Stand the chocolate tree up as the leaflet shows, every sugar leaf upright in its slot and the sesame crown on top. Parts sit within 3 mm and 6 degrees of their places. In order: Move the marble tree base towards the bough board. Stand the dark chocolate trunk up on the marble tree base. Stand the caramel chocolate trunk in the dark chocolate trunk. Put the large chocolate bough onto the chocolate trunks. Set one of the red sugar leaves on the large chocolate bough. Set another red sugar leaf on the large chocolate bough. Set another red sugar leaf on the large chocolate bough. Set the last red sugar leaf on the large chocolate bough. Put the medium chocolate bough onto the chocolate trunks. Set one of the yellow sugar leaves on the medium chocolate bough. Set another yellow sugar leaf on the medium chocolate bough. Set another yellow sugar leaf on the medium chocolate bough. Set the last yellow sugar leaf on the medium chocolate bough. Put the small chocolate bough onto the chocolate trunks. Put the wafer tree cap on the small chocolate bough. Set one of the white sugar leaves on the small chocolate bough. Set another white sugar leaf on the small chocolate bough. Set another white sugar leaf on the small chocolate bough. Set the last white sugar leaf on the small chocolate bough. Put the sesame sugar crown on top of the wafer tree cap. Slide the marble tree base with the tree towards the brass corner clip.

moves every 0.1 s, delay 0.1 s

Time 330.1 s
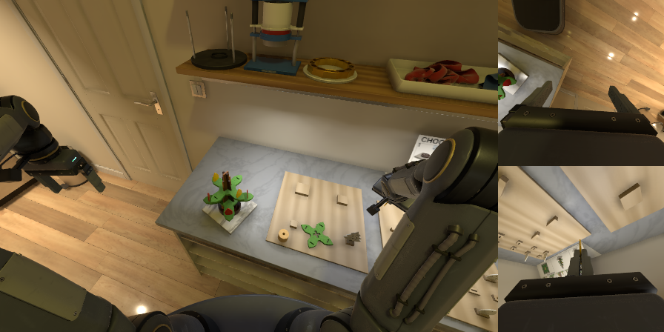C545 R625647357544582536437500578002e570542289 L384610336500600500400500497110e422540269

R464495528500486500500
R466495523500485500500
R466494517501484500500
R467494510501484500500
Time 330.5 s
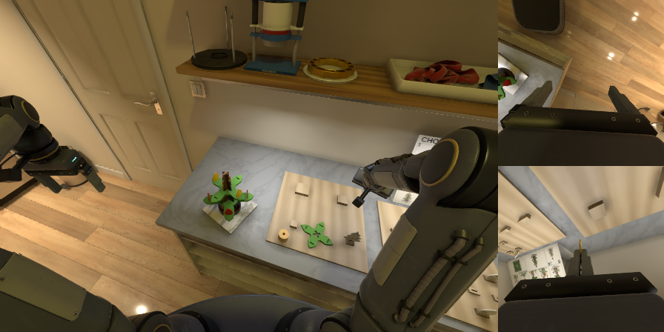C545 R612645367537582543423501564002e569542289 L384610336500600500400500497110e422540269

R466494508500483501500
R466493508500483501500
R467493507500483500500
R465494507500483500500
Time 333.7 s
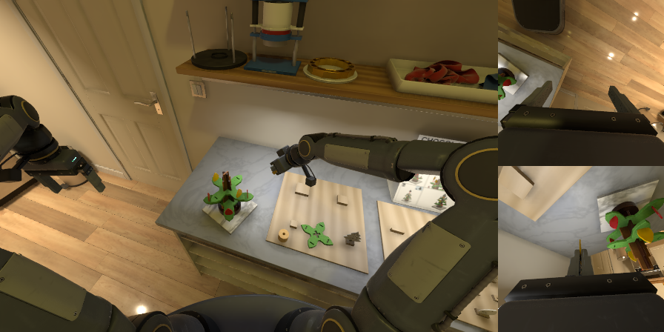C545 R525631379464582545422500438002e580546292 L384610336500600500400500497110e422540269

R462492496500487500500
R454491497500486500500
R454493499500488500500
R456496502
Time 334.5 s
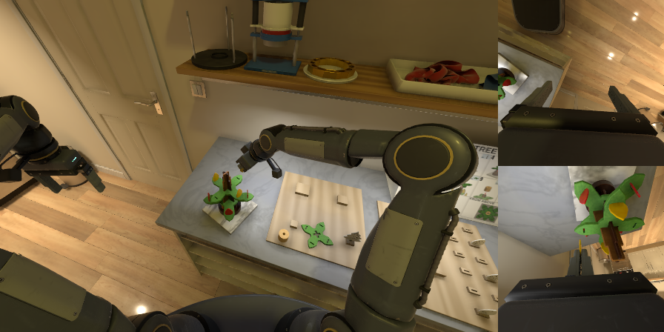C545 R492632380457582537436500423002e566551306 L385610336500600500400500497110e422540268

R498514500
R501508498
hold
hold
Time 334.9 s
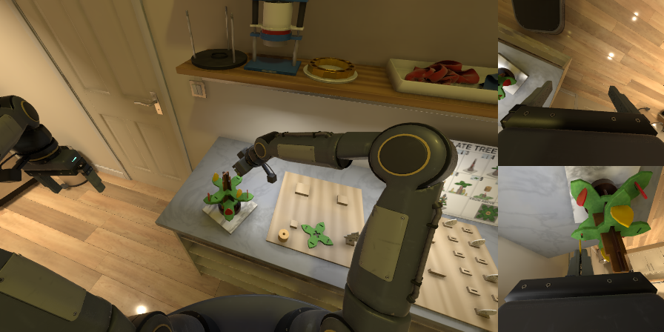C545 R491636380456582537436501423002e565552308 L384610336500600500400500497110e422540268

R501499500
hold
R501500499
R500501498
R500502498500499500500
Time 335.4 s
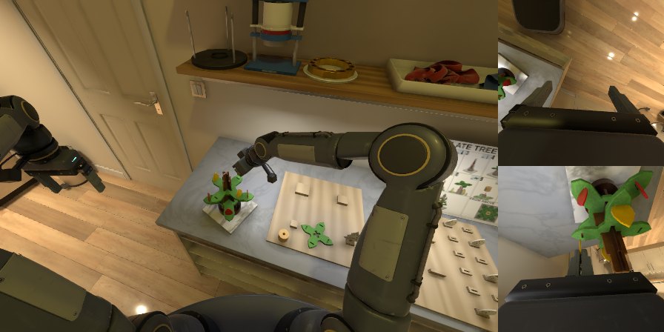C545 R491636381456582537436501423002e565552308 L384610336500600500400500497110e422540268

R500502498
R500503498
R500503497
R500502497
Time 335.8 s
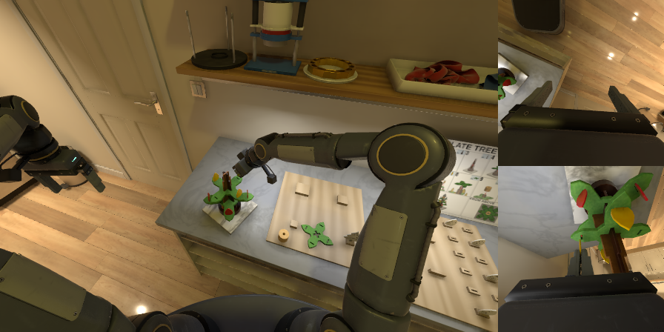C545 R491638380456582537437501423002e565553308 L384610336500600500400500497110e422540268

R500500498500499500500
hold
hold
hold
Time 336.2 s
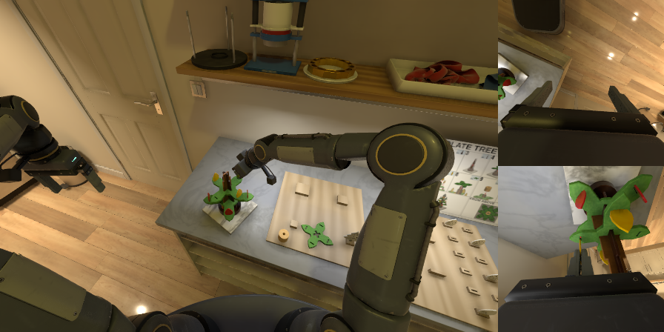C545 R491638380456582536437501422002e565553309 L384610336500600500400500497110e422540268

R501500498
R501502498
R501502498
hold
hold
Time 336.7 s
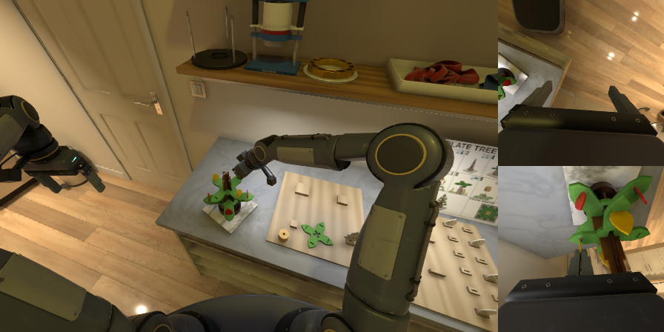C545 R491639380456582536437501422002e565553309 L384610336500600500400500497110e422540268

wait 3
R501500498
R501501498
R501502499
hold
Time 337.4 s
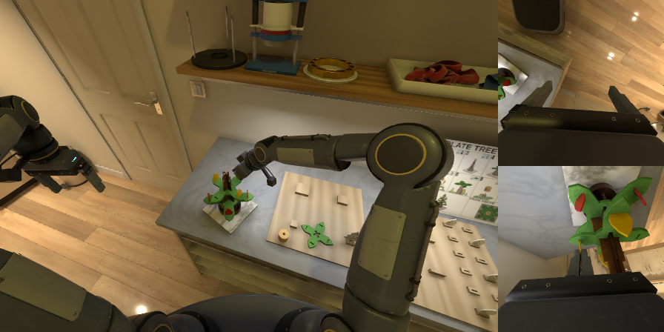C545 R491639379456582536437501422002e565553309 L384610336500600500400500497110e422540268

R501502499
R500502499
R500502499
hold
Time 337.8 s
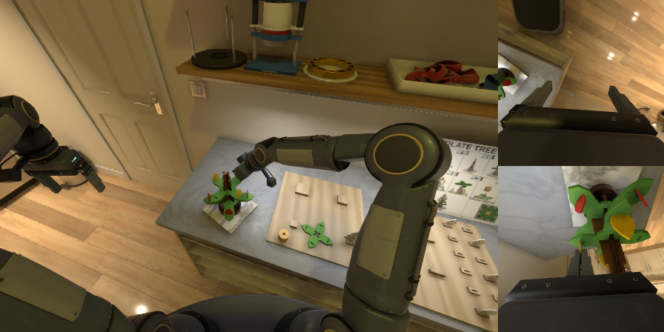C545 R491641379456582536437501422002e565553309 L384610336500600500400500497110e422540268

R501501498
hold
R501501499
hold
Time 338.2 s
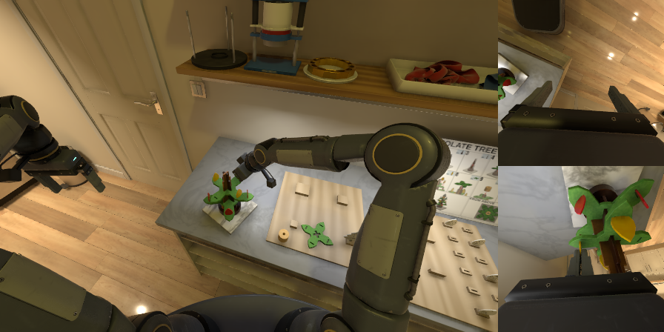C545 R491641379456582536437501422002e564553310 L384610336500600500400500497110e422540268

hold
hold
R501499499500500501512
hold
hold
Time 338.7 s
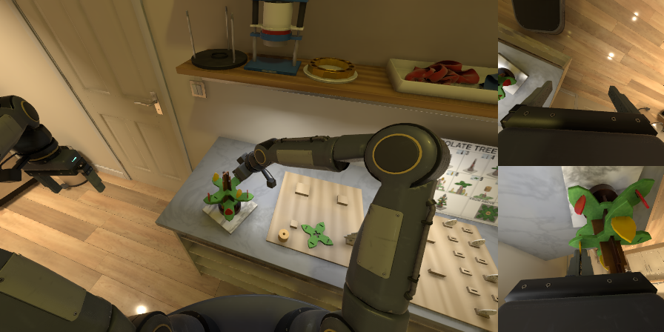C545 R491641379455582536437500422002e565553310 L384610336500600500400500497110e422540268

hold
hold
hold
hold
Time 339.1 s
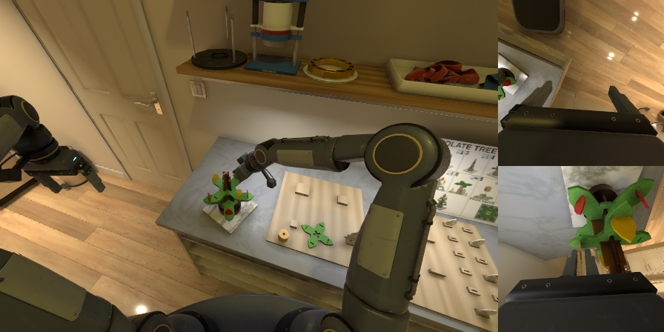C545 R491641379455582536437500422014e565554310 L384610336500600500400500497110e422540268

hold
R501492499
R501485498
R501476498
R503473498
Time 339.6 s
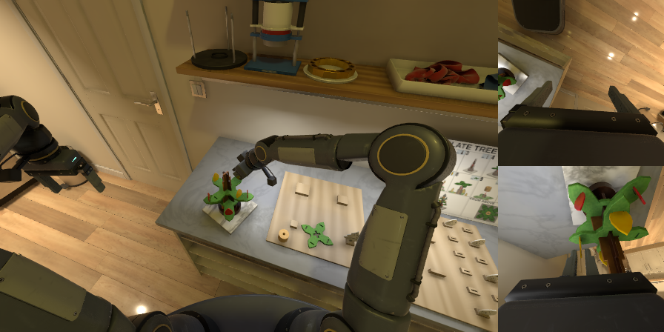C545 R491637379455582536437500422014e566553308 L384610336500600500400500497110e422540268

R514477498
R526485498
R525491498
R516495498
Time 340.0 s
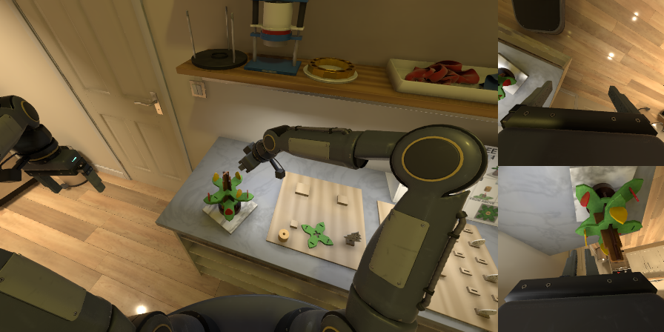C545 R499629379455582536437500422014e572550302 L384610336500600500400500497110e422540269

hold
R502499499
R501499499
hold
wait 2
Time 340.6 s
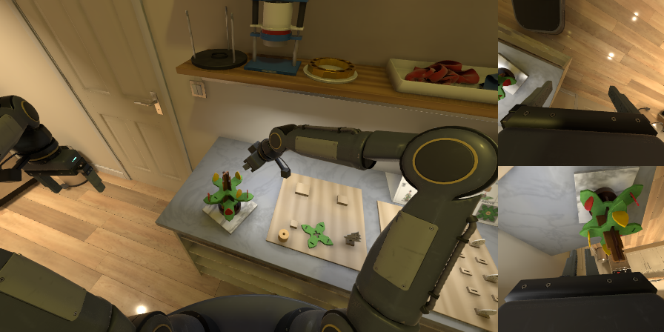C545 R500628379455582536437500422014e573550302 L384610336500600500400500497110e422540268

R509500499500502500500
R520502499500505500500
R533503499500508500500
R543504498500511500500
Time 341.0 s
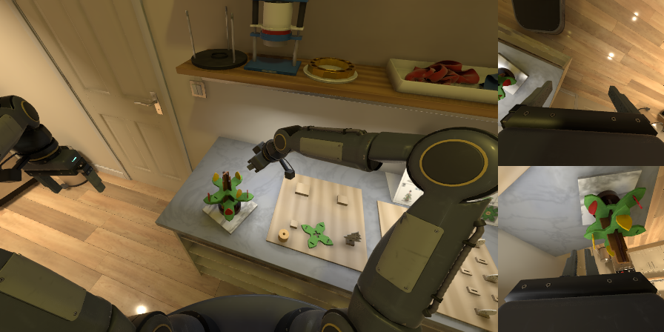C545 R506629379457582538434500425014e575549300 L384610336500600500400500497110e422540268

R549505499500512500500
R547505498500511500500
R547506499500512500500
R547506498500512500500
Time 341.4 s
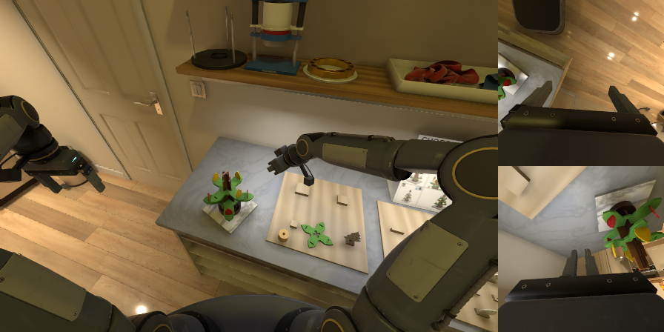C545 R528632379465582546420500440014e581546291 L384610336500600500400500497110e422540269

R547506499500512500500
R546505499500512500500
R543505498500513499500
R539504497500514499500
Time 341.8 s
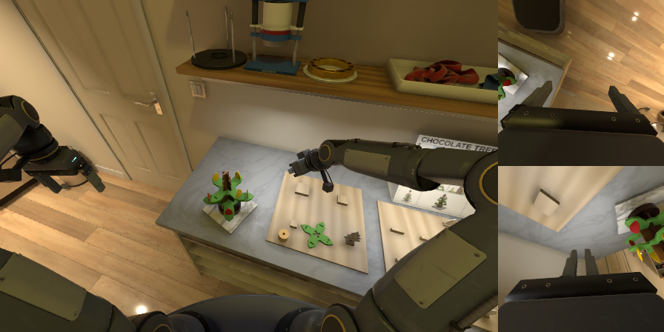C545 R547634378474582551411500455014e584545285 L384610336500600500400500497110e422540269

R534504495500515500500
R532504493500517500500
R532504492500518500500
R531504493501517500500
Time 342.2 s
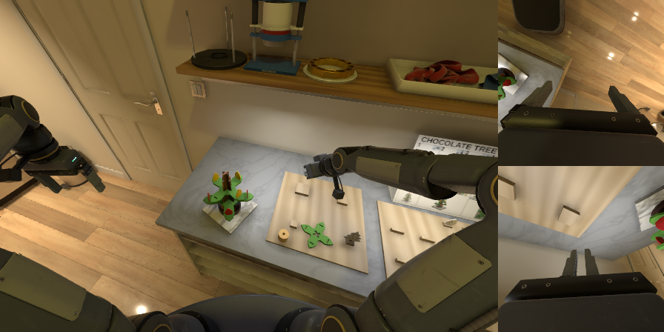C545 R561636376487582556402500478014e582542281 L384610336500600500400500497110e422540269

R533505493500516500500
R534504492500517500500
R533504492500517500500
R532504492500517499500e494498499
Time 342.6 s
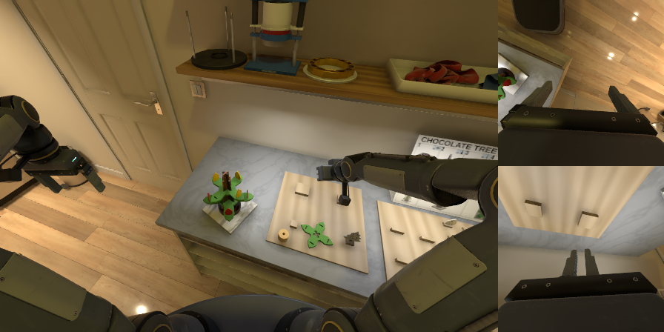C545 R575638373501582558400499502014e579541279 L384610336500600500400500497110e422540269

R531504492500517499500
R533504491500517500500
R532503491500517500500
R533503491500517500500
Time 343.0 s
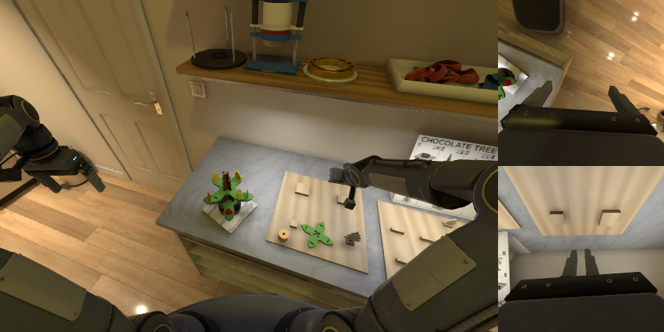C545 R589640370516582556404500527014e577540279 L384610336500600500400500497110e422540269

R532504491500517500500
R532506491500517500500
R531505491500517500500
R531504490500517500508
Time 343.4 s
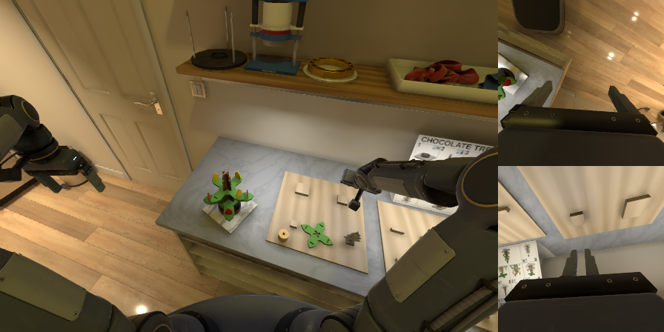C545 R603642367529582550414500550014e573540282 L384610336500600500400500497110e422540269

R531503490500517499500
R533504488500517499500
R534504480500516500500
R536503470500516500500
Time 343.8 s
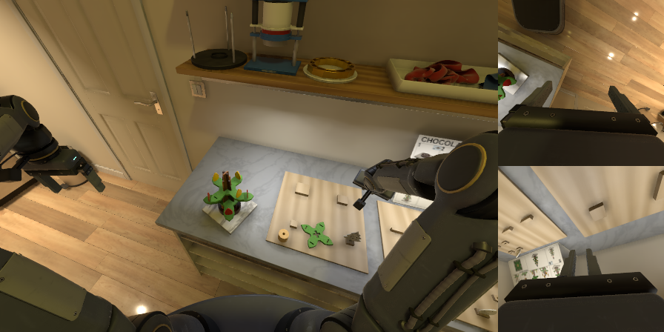C545 R616644361540582541428500570022e571541286 L384610336500600500400500497110e422540268

R536502465500516500500
R535502466500516500500
R535503467500516500500
R537503467500516500500
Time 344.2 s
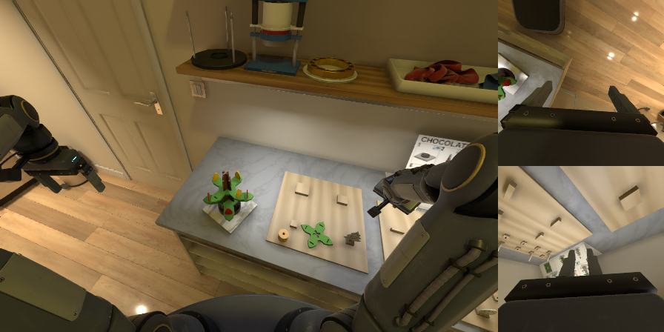C545 R631646347549582531447500585022e572541285 L384610336500600500400500497110e422540269

R536503467500515500500
R536503466500516500500
R535503467500516500500
R534504468500516500500
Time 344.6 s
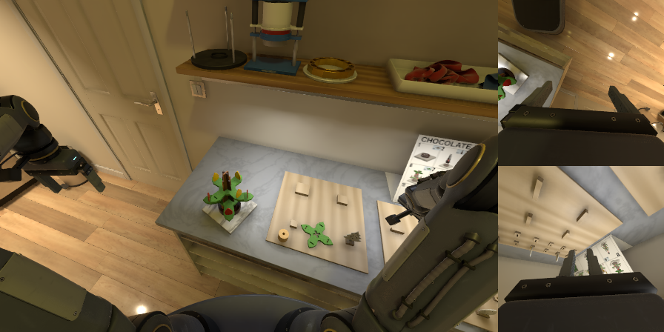C545 R647647334554582519468500595022e575542286 L384610336500600500400500497110e422540269

R533504468500516500500
R533505467500516500500
R533503468500516500500
R534503467499516500500
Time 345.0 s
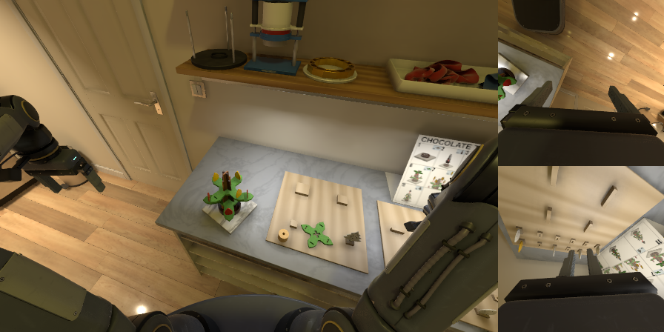C545 R659649322557582507488499599022e579544288 L384610336500600500400500497110e422540269

R534502466499516500500
R533502465500515500500
R528502463500513499500
R522501464500511499500
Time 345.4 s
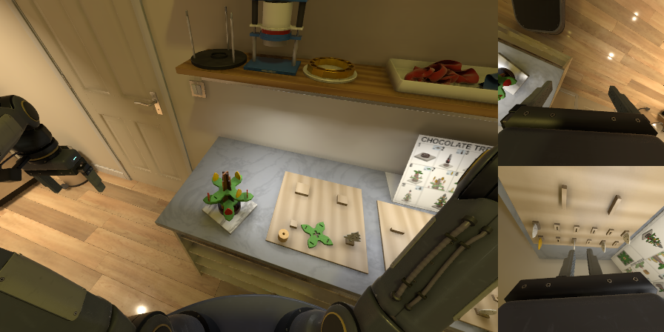C545 R674651306557582493513500599022e587549290 L384610336500600500400500497110e422540269

R512500477
R504500491500502500500
hold
R499499500
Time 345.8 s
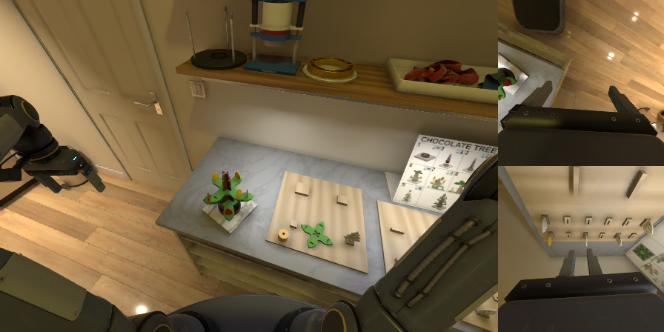C545 R678651300556582489518500598022e589550290 L384610337500600500400500497110e422540269

hold
R501500496
R507501482500503500500
R514503467500506500500
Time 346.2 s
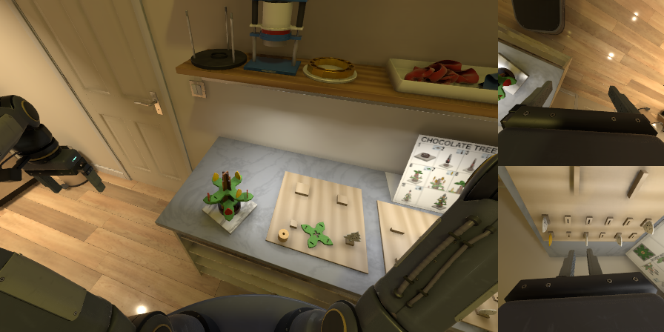C545 R679651298556582488520501598022e590550289 L384610336500600500400500497110e422540269

R518503458501507500500
R518502456501507500500
R518502454500507500500
R516505458500506500500
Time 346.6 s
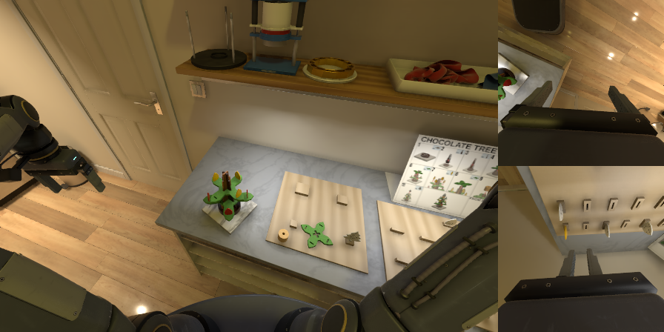C545 R686653280554582483530500595022e597552284 L384610337500600500400500497110e422540269

R513518469500504500500
R510529483500502500500
R506528492
R503519496
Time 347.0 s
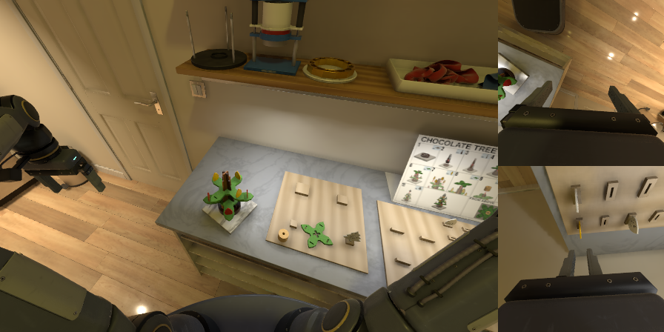C545 R691662271553582480534500594022e605558285 L384610337500600500400500497110e422540269

R500509499
hold
R499499499
hold
hold
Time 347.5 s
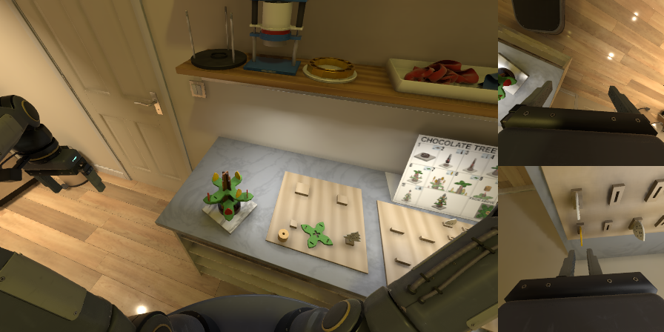C545 R691665271554582481534500594022e606560286 L384610337500600500400500497110e422540269

hold
hold
R499499499
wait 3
R499501499
R499503500
R499504501
R500505501
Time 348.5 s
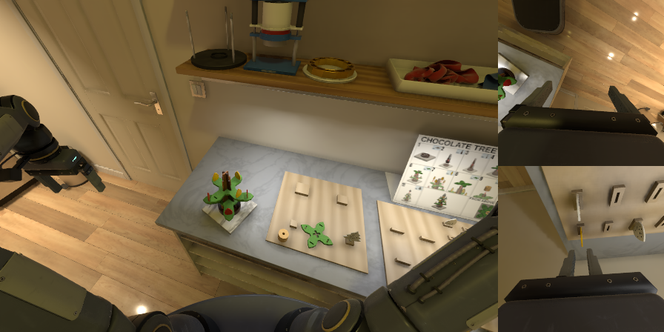C545 R691666271554582481534500594022e606560287 L384610337500600500400500497110e422540269

R500505501
R499505500
R499505500
R499505500
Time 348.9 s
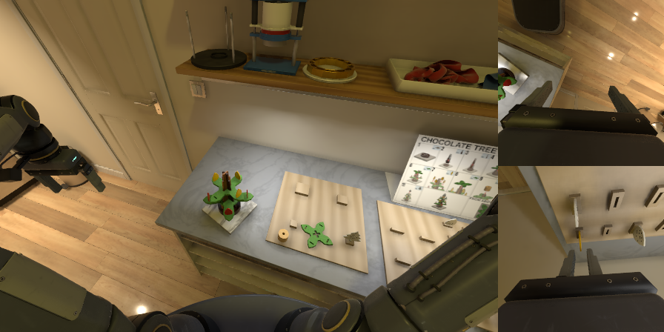C545 R691668272554582481534500594022e607562288 L384610337500600500400500497110e422540269

R500505500
R500505499
R499505499
R499505499
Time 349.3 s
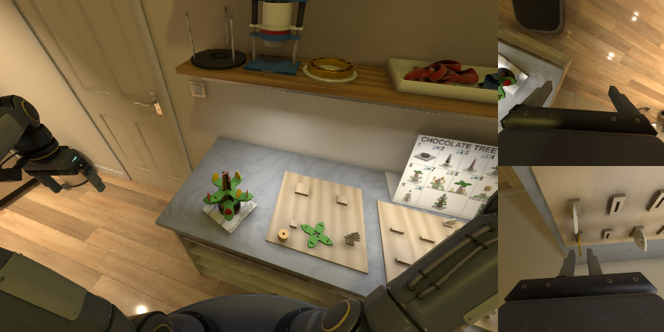C545 R691671272554582481534500594022e608564289 L384610337500600500400500497110e422540269

R499505499
R500504499
R500504499
R500503499
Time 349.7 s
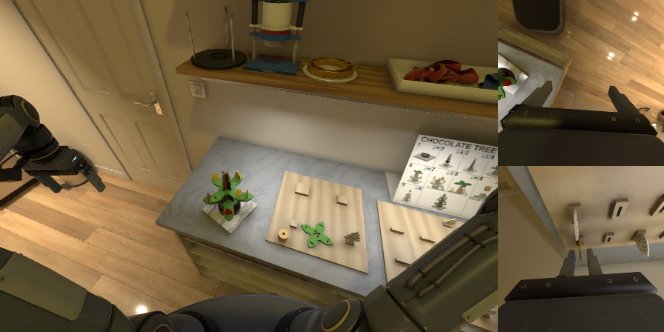C545 R691673272554582481534500594022e609565290 L384610337500600500400500497110e422540269

hold
hold
R500499499500500500497
R500499499500500500496
R500500499500500500508
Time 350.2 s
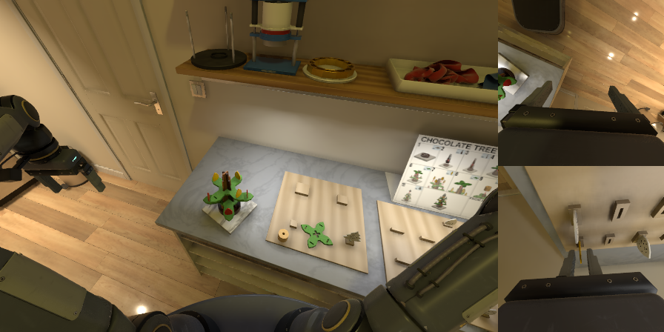C545 R691674272554582480534500594022e610566290 L384610337500600500400500497110e422540269

R499500499500500500497
hold
hold
R500499499500500500508
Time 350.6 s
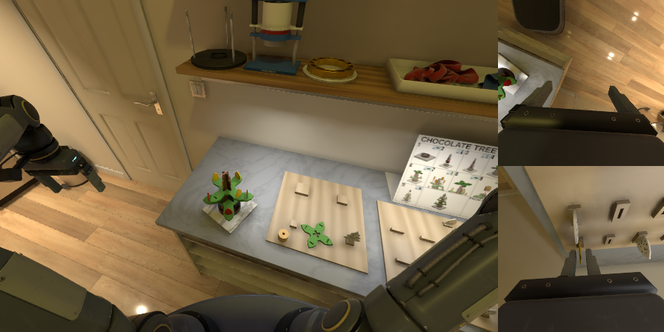C545 R691674272554582480534501594018e610566291 L384610337500600500400500497110e422540269

R500499499500500500497
hold
hold
hold
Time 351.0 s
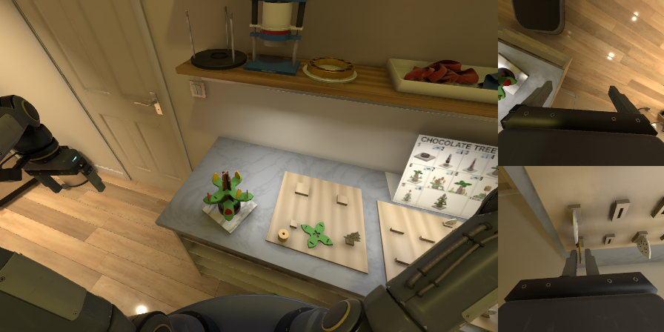C545 R691674272554582480534501594012e610566291 L384610337500600500400500497110e422540269

hold
R499499499501500500497
hold
R500499498500500500497
hold
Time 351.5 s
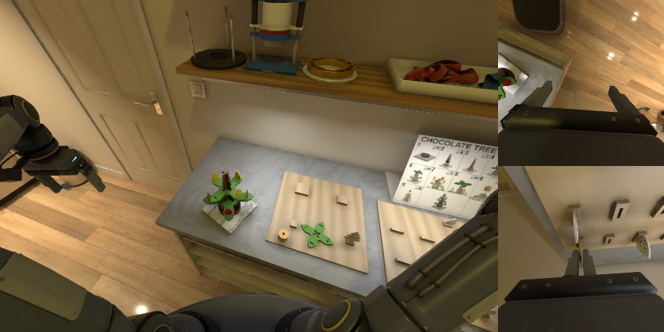C545 R691674272553582481534500594003e610566290 L384610337500600500400500497110e422540269

hold
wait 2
R499498499
R499496499
R500494499
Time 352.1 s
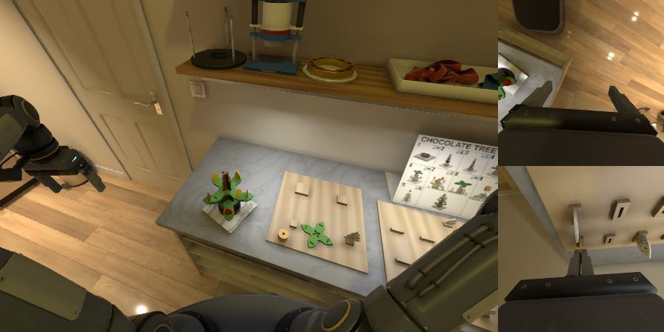C545 R691673272553582480534500594002e610566290 L384610337500600500400500497110e422540269

R500494499
R500494499
R500493499
R500493500
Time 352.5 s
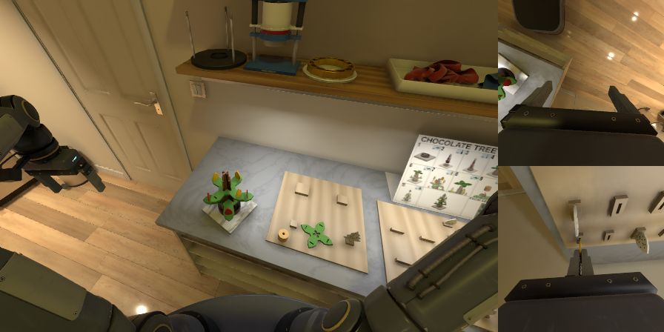C545 R691671272553582481534500594002e608564289 L384610337500600500400500497110e422540269

R500493500
R500494499
R500494499
R499495499
